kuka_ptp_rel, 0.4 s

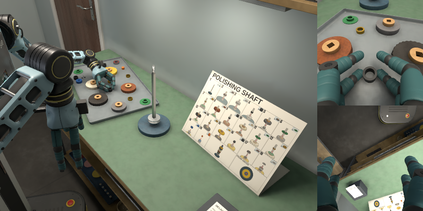R joints 49 82 -22 127 -77 115 135, 339 -332 353, 0 0 -100, 0 100 0, 112, tips 19 -66 131, 19 66 131, -19 66 131, -19 -66 131. L joints -1 39 15 61 101 -81 -12, 436 410 33, 46 -74 -50, -85 -53 0, 20, tips 19 18 131, 19 -18 131, -19 -19 131, -19 19 131. Torso joints 743. Base. Camera 453 -816 812, 16 78 -60, 98 -20 0

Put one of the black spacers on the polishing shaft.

L: GRIP(6.8)
L: SET_thumb({thumb_x 0.0, thumb_y -2.7, thumb_z -2.0})
L: SET_index({index_x 0.0, index_y 6.7, index_z -3.0})
L: SET_middle({middle_x 0.0, middle_y 5.7, middle_z -3.6})
L: SET_ring({ring_x 0.0, ring_y -6.3, ring_z -3.6})
